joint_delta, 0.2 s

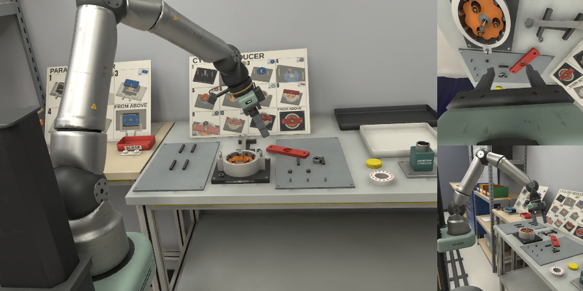R joints 7 25 -31 104 -4 38 47, 478 -341 109, 8 -37 -93, 98 20 0, 70. Torso joints 477. Base. Camera -603 -403 518, 91 16 -39, 14 -99 -10

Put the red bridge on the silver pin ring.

R499588465379540595628493 B500500500
